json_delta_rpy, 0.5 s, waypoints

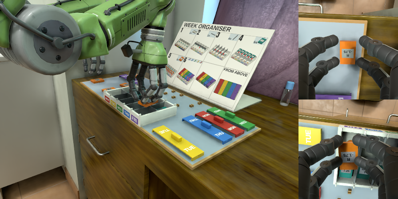R 405 -105 88, -12 -2 -99, -15 99 0, 12, tips 18 -14 147, 18 14 146, -18 17 147, -18 -17 147. L 422 294 66, -14 -1 -99, -2 100 -1, 28, tips 19 22 147, 18 -22 147, -18 -21 146, -18 21 146. Base. Camera 81 -541 309, 57 73 -39, 80 -60 4

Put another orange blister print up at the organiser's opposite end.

{"right": {"position": {"x": -7.0, "y": 6.2, "z": -8.3}, "rotation": {"roll": -0.3, "pitch": 1.0, "yaw": -9.0}, "thumb": {"thumb_x": 0.0, "thumb_y": 0.3, "thumb_z": 0.4}, "index": {"index_x": 0.0, "index_y": 0.3, "index_z": 0.5}, "middle": {"middle_x": 0.0, "middle_y": -12.1, "middle_z": -4.1}, "ring": {"ring_x": 0.0, "ring_y": 13.0, "ring_z": -3.9}}, "left": {"position": {"x": 0.0, "y": 0.2, "z": -0.2}, "thumb": {"thumb_x": 0.0, "thumb_y": 0.7, "thumb_z": -0.1}, "index": {"index_x": 0.0, "index_y": 0.1, "index_z": -0.6}, "middle": {"middle_x": 0.0, "middle_y": -0.4, "middle_z": 0.1}, "ring": {"ring_x": 0.0, "ring_y": 0.4, "ring_z": 0.1}}, "base": {"forward": 0.1, "left": 0.1, "turn_left": 0.0}}
